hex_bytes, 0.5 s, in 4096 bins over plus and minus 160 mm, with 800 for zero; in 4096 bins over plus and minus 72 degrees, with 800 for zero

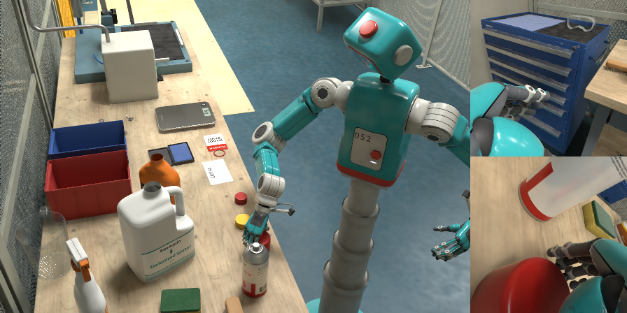R 66 953 891, 0 100 0, -51 0 -86, 63, tips 10 -23 72, 14 69 82, 3 56 83, -8 55 80, -18 55 72. L 474 817 774, -77 57 29, 36 0 93, 63, tips 10 8 81, 14 -70 82, 3 -70 83, -8 -70 80, -19 -69 68. Camera 988, 0 60 80, 100 0 0

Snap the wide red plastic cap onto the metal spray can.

8008008008008008000007FF8518347FA7BC8118008027FB800842800800849801800800800800800800000800800800800800800800800800800800800800800800
